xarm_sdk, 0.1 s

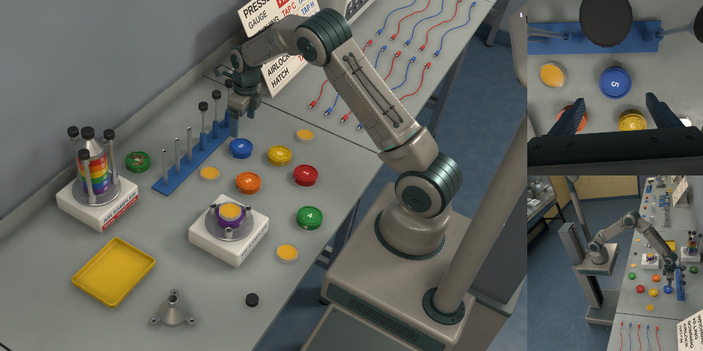R 618 -156 107, 0 0 -100, 8 -100 0, 88. Base. Camera -51 996 1249, 32 -63 -71, -85 -52 8
arm.set_servo_cartesian([618.1, -156.1, 107.0, 179.9, 0.2, 4.3])
arm.set_gripper_position(679)
base.move(0.0, 0.0, 0.0)

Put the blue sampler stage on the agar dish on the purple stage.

arm.set_servo_cartesian([619.2, -157.2, 79.5, 179.7, -0.1, 4.3])
